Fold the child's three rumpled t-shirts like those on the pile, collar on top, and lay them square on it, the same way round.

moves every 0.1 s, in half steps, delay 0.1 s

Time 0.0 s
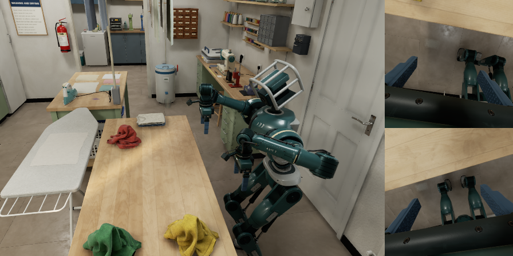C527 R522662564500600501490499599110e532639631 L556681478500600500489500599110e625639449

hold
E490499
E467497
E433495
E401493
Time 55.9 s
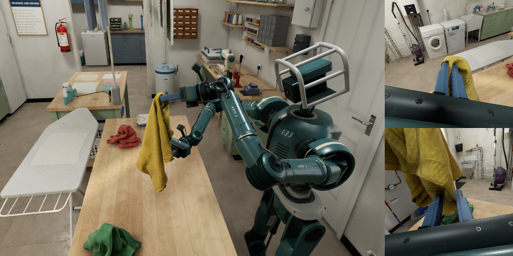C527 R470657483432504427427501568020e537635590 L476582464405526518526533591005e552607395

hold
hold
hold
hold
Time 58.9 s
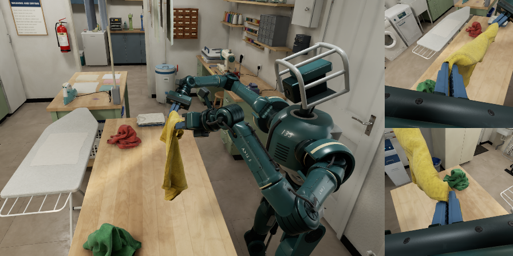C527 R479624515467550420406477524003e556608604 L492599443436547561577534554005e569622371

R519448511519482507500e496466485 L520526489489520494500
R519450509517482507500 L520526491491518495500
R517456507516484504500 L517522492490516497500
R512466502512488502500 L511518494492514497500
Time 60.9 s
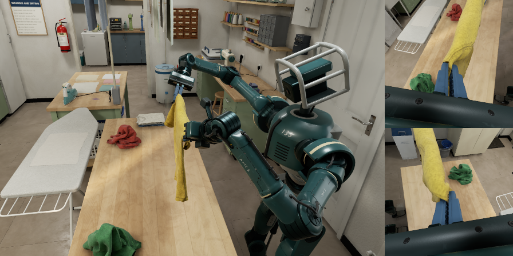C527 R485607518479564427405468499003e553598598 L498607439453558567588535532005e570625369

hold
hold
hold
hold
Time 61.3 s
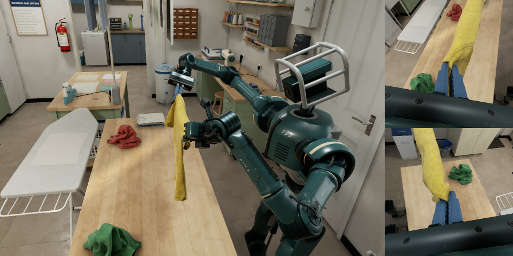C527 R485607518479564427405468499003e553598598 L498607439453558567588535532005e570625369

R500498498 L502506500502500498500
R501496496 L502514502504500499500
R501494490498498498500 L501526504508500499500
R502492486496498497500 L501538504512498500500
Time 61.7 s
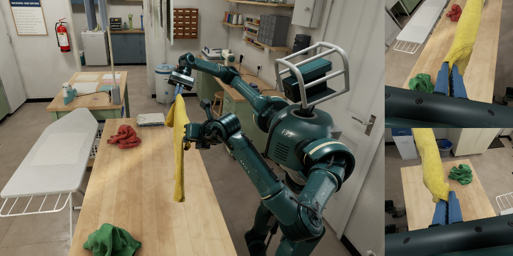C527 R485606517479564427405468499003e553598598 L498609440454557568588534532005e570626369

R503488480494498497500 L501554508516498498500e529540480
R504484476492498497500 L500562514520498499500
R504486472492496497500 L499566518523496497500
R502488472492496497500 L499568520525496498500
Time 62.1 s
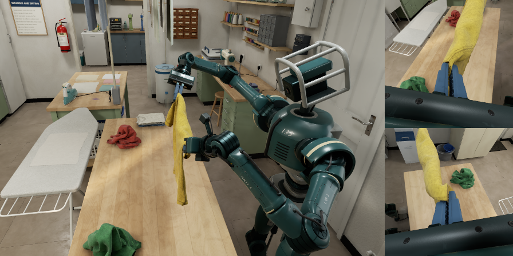C527 R485604513481562424405470499003e552596597 L498619442452549573588529538005e576634366

R502486470492498497500 L499564522525498498500
R504488470492498497500 L498560524523498497500
R506488471 L500560526523498497500
R504490470 L500562530521498497500e516542502
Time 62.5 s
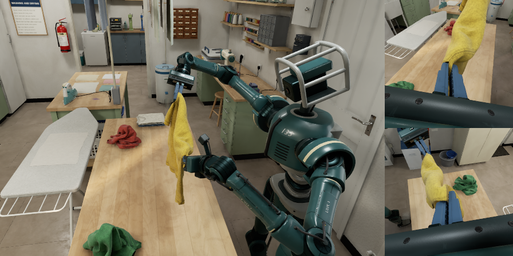C527 R486601507484558420404472499003e549596594 L498633446451537579587521544005e581645365

R504490470498500500500 L497560532519498497500
R504488470 L495558536519500497500
R504488470 L496556542521500497500
R504490470 L495554546519500497500
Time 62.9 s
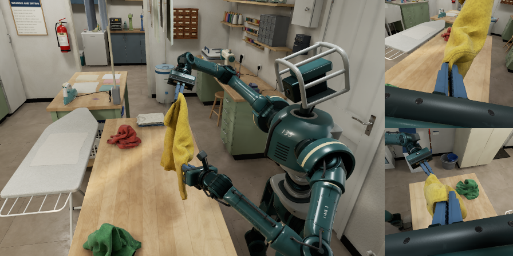C527 R487599501485557420404472499003e548595591 L497646453451525583587512548005e583655367

R504490470 L497552548519500497500
R502490472 L495548550517498496500
R504492476 L495540544515498496500
R505494482 L497530536512500498500e495530521
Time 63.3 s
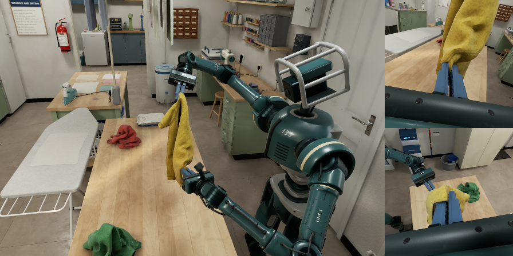C527 R488597494485557420404472499003e546593588 L496657463451515586587504549005e582666373

R506494489 L498520524508500499500
R503496494 L498512516504500499500
hold
hold
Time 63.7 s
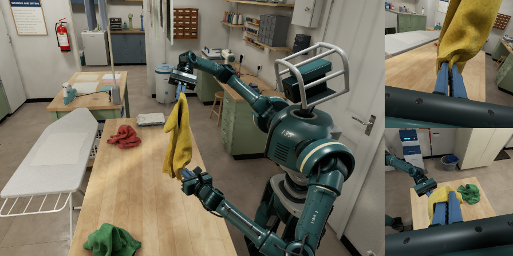C527 R489596492485557420404472499003e545592586 L495662469451509587587500549005e581671377

R500500500
hold
hold
L500500500500500500540
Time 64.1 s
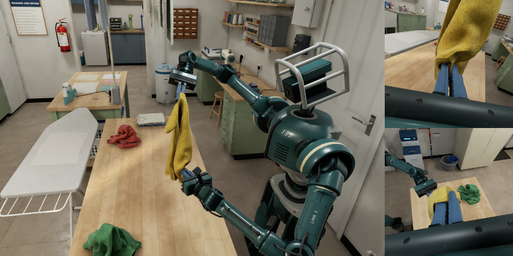C527 R489596492485557419404472499003e545592586 L495662469451509587587500549005e581671377

L500500500500500500540
L500500500500500500540
L500500500500500500540
L500500500500500500540
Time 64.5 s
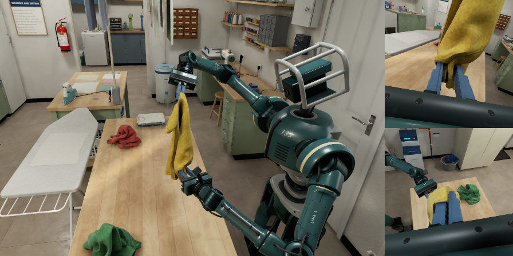C527 R489596492485557419404472499003e545592586 L495662469451509587587500549025e581671377

L500500500500500500535
hold
hold
hold
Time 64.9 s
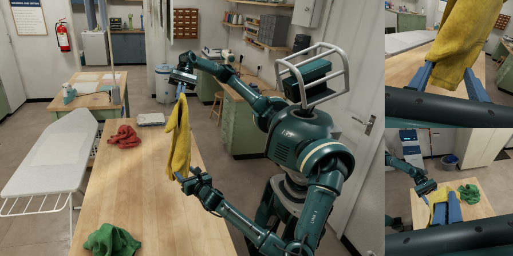C527 R489596492485557419404472499003e545592586 L495662469451509587587500549061e581671377

hold
hold
hold
hold
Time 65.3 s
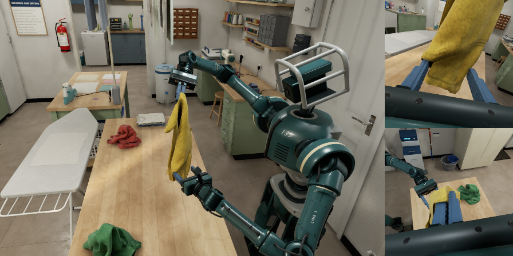C527 R489596492485557419404472499003e545592586 L495662469451509587587500549069e581671377

hold
L503500496
L505500491502500500500
L511500479
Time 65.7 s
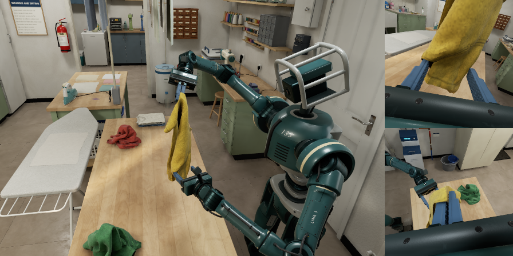C527 R489596492485557419404472499003e545592586 L495662469451509587587500549069e581671377

L519502470502500500500
L526502459504500503500
L531502452
L530502446504500503500
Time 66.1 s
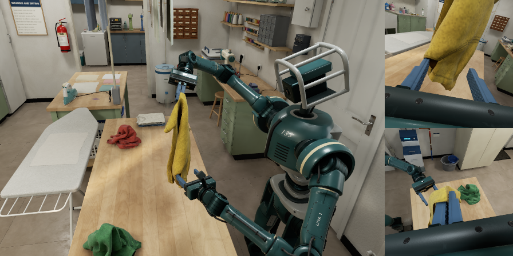C527 R489596492485557419404472499003e545592586 L499662463451507587587500549069e587672374

L528500448504500503500
L525502455504500501500
L519500466
L511500477502500500500
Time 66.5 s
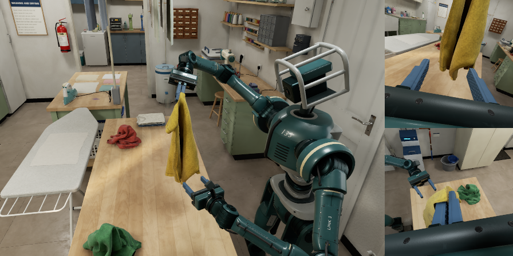C527 R489596492485557419404472499003e545592586 L505662452451505587587500550069e598673370

L506500487
L503500494
hold
hold
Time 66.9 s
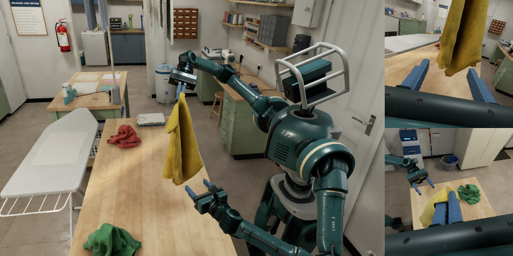C527 R489596492485557419404472499003e545592586 L507662449451504587587499550069e601674370

hold
hold
hold
hold
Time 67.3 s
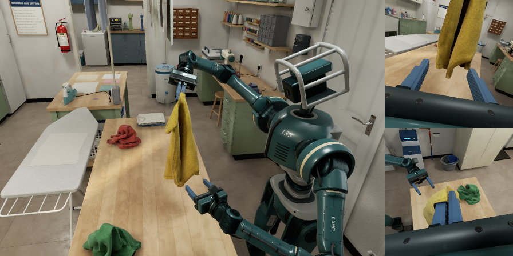C527 R489596492485557419404472499003e545592586 L507662449451504587587499550069e601674370

hold
hold
hold
hold
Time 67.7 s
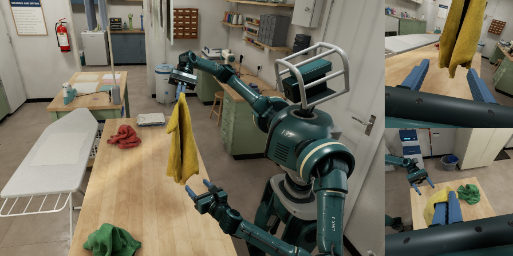C527 R489596492485557419404472499003e545592586 L507662449451504587587499550069e601674370

hold
hold
hold
hold
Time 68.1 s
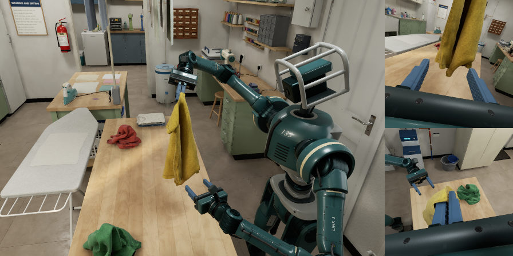C527 R489596492485557419404472499003e545592586 L507662449451504587587499550069e601674370

hold
hold
hold
hold
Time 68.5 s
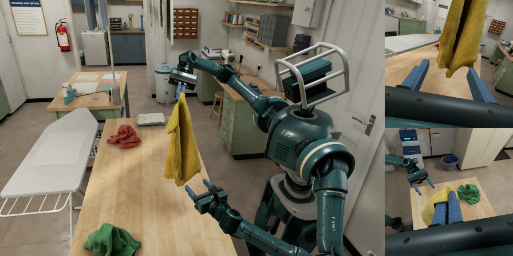C527 R489596492485557419404472499003e545592586 L507662449451504587587499550069e601674370

hold
hold
hold
hold
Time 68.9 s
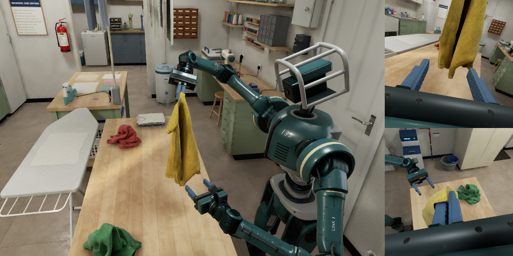C527 R489596492485557419404472499003e545592586 L507662449451504587587499550069e601674370

hold
hold
hold
hold
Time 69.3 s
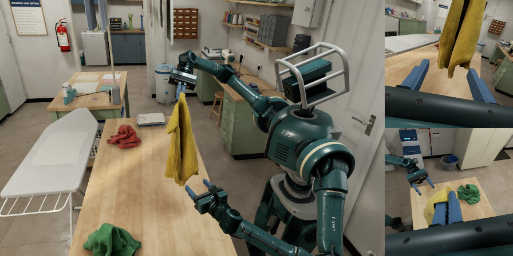C527 R489596492485557419404472499003e545592586 L507662449451504587587499550069e601674370

hold
hold
hold
hold
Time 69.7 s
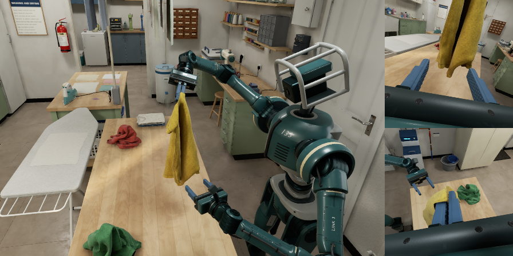C527 R489596492485557419404472499003e545592586 L507662449451504587587499550069e601674370

hold
hold
hold
hold
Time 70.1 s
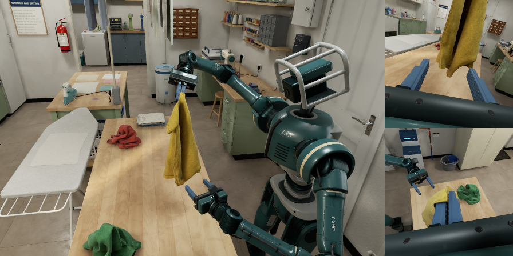C527 R489596492485557419404472499003e545592586 L507662449451504587587499550069e601674370

hold
hold
Le504518513
Le505526519
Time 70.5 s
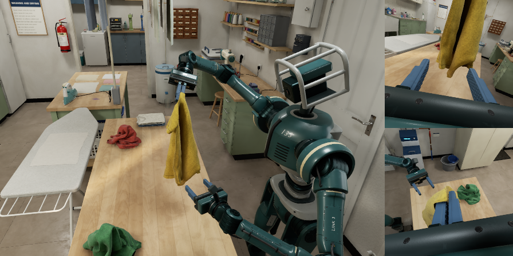C527 R489596492485557419404472499003e545592586 L507662449451504587587499550069e601674370

R498500500 L500500500500498500500
R496500497500504500500
R493498495500508500500 L500498500500494500500
R489494492500512500500 L500498500500492500500
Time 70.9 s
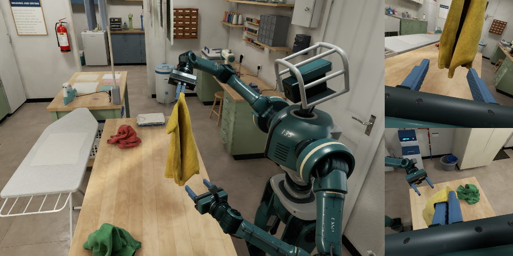C527 R488596491483557420404472501003e545592586 L507662449449504586586499551069e602677372

R485494490500516500500 L500498498500488502500
R482494487500522500500 L498498498500486500500
R480492485500524500500e510472487 L500498498500486500500
R480492483500524500500 L500496498500486500500
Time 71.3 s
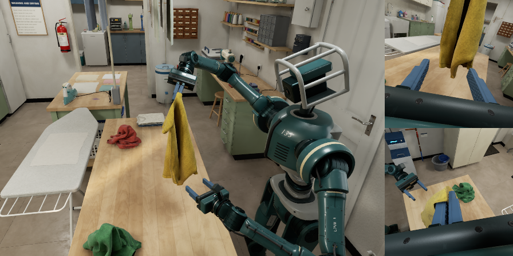C527 R485594489473557423405473513003e546589584 L507662449442504581581500558069e604675370

R480492485500522502500 L499498496500484500500
R482494485500522500500 L498496498500484500500
R482496487500522500500 L498496498500484500500e499468480
R484496485500522500500 L498492498500486500500
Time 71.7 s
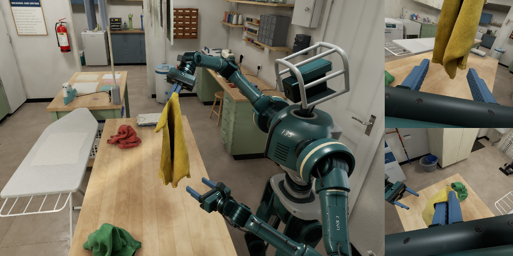C527 R481593486460558428408473529003e548584581 L507661448433504574574500567069e605670366

R484494485500524500500 L502492500500488500500
R482494485500524502500 L500494500500488500500e507518509
R482494485500524502500 L498492500500486500500e510542526
R482492485500522500500 L496492497500484500500
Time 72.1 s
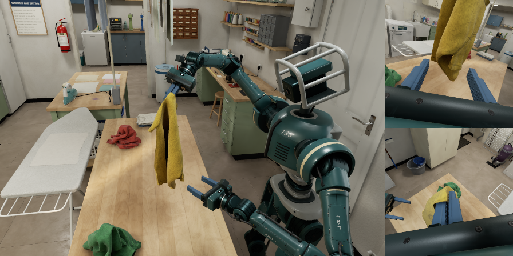C527 R477592482449557436415472544003e550578576 L507660448426504567567500574069e606668365

R482492487500522500500e514466462 L496494497500484500500
R482494487500522500500 L497494495500484500500
R482494487500524500500 L496492497500484500500
R482496487500524500500 L496490497500484500500
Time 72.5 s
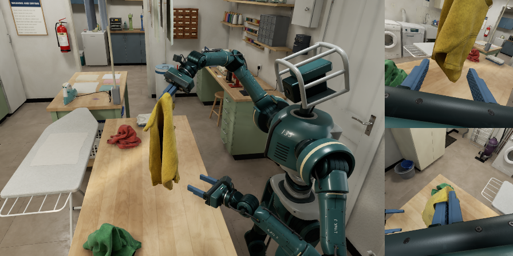C527 R473591479439558445423472557003e553571569 L506658447419504558558500581069e608680374

R482498487500522502500e499488465 L494490499500484500500
R482498487500522502500e491498468 L492490501500484500500
R484500485500524500500 L489490504500484500500
R484498485500524500500e498490459 L491490507500484500500
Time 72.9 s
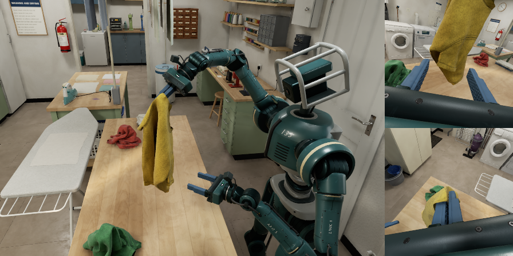C527 R470590477431557457434472569003e553569561 L505656447412504548548500588069e608690384

R484496485500522500500 L491488507500486500500
R484496485500522500500e494496457 L489488508500486500500
R484498485500524500500 L484488510500484500500
R484496484500522502500e495500453 L484488512500484500500
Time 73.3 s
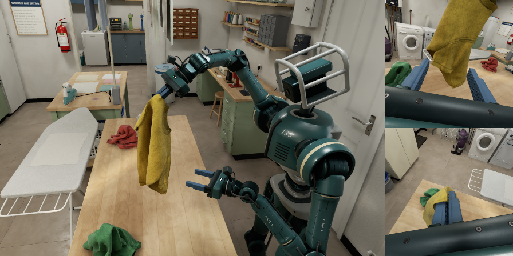C527 R466590473425558469446472579003e552567552 L502654449408504538538500592069e605696395

R484496484500522502500 L486486514500484500500
R486496484500524500500 L484484516500484500500
R486498486500524500500 L484484516500486500500
R488498486500522500500 L484486514500486500500
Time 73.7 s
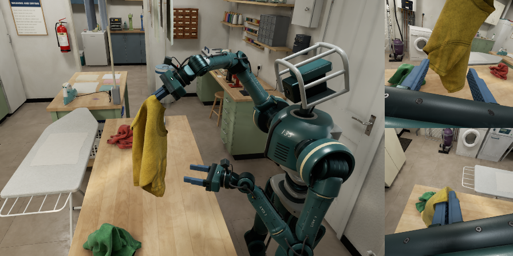C527 R463589470420558482460472588003e552567541 L499650452404504527527500596069e599700409

R490498488500518500500 L488488510500488500500
R491498493500514502500 L491490509500490500500
R495498495500510502500e493510481 L495494507500492500500
R497500495500508500500 L495498505
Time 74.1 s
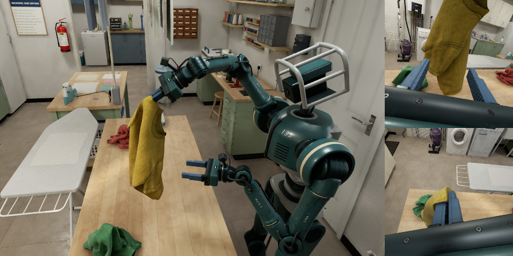C527 R461589468418557492472472592003e551568531 L496648454402504519519500598069e595701418

hold
hold
hold
hold
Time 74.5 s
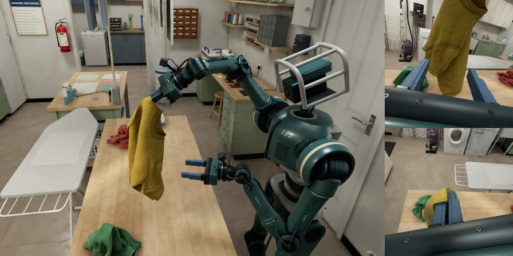C527 R461589467418557494474472592003e550570529 L496648454402504518518500598069e594702420

hold
hold
hold
hold
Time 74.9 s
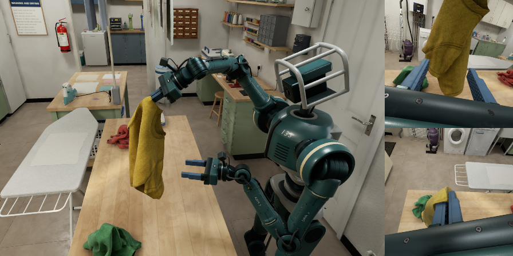C527 R461589467418557494474472592003e550570529 L496648454402504518518500598069e594702420

hold
hold
hold
hold
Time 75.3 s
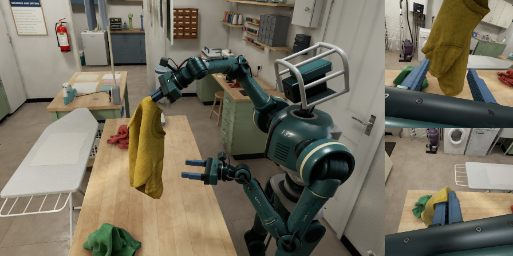C527 R461589467418557494474472592003e550570529 L496648454402504518518500598069e594702420

hold
hold
hold
hold
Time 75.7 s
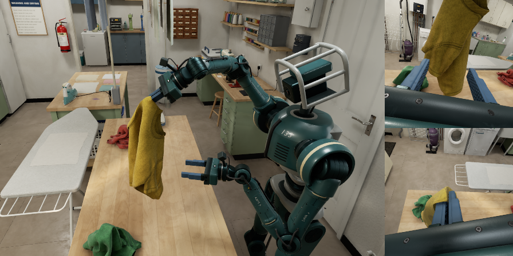C527 R461589467418557494474472592003e550570529 L496648454402504518518500598069e594702420

hold
hold
hold
hold
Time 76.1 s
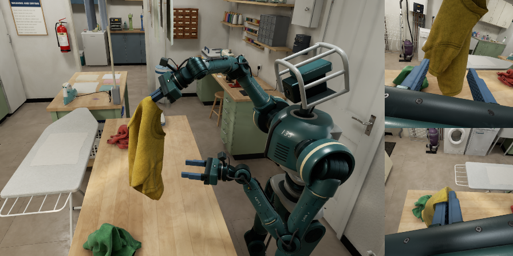C527 R461589467418557494474472592003e550570529 L496648454402504518518500598069e594702420

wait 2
L500498500e498496488
Le487486454
Le477476424
Le474468417
